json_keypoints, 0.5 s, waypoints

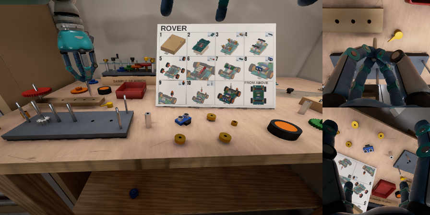R 354 18 247, 0 0 -100, 0 100 0, 126, tips 0 -73 123, 72 0 123, 0 72 123, -72 0 123. L 434 382 107, 0 0 -100, 92 -39 0, 2, tips 0 5 123, 9 0 123, 0 -10 124, -6 0 123. Base. Head 19 29. Camera 163 30 202, 83 29 -48, 33 -94 0
{"right": {"points": [354.4, 17.5, 366.7, 354.2, -55.5, 246.7, 354.2, 90.6, 246.7], "thumb": [0.0, -72.5, 123.2], "index": [72.4, 0.0, 123.3], "middle": [0.0, 72.4, 123.3], "ring": [-72.4, 0.0, 123.3]}, "left": {"points": [433.9, 381.4, 227.2, 444.2, 377.3, 107.2, 423.9, 386.0, 107.2], "thumb": [0.0, 5.1, 123.1], "index": [9.0, 0.0, 122.7], "middle": [0.0, -10.5, 123.7], "ring": [-6.3, 0.0, 122.8]}, "base": [0.0, 0.0, 0.000], "head": [0.339, 0.504]}

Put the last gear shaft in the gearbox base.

{"right": {"points": [354.2, 17.5, 366.8, 354.1, -55.6, 246.8, 354.1, 90.5, 246.7]}, "left": {"points": [383.1, 331.1, 226.9, 392.2, 327.3, 106.9, 373.8, 335.1, 107.0], "thumb": [0.0, -6.5, 115.7], "index": [-7.0, -2.0, 112.3], "middle": [0.0, 9.1, 111.9], "ring": [7.7, -2.0, 114.8]}}
